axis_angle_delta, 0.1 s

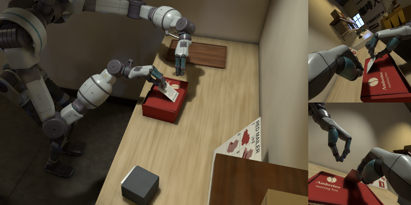R 740 -69 947, 80 -7 -59, 56 -24 79, 0, tips 22 51 152, 29 66 154, 5 69 152. L 813 20 972, 6 -37 -93, -15 91 -38, 0, tips 21 -53 152, 30 -64 154, 7 -61 153. Base. Camera 969 -1324 1979, -15 72 -67, 97 23 2

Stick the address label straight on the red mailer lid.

right position: -0.9 0.1 -1.0; rotation: -0.96 -0.20 0.20 0.1; gripper: 0.0; thumb: 0.0 0.7 -0.2; index: 0.0 -0.6 -0.3; middle: 0.0 -0.3 -0.2
left position: 0.0 0.0 0.1; thumb: 0.3 -2.1 -0.8; index: -0.1 1.6 -0.7; middle: 0.0 0.5 -0.2
base: 0.0 0.0 0.0
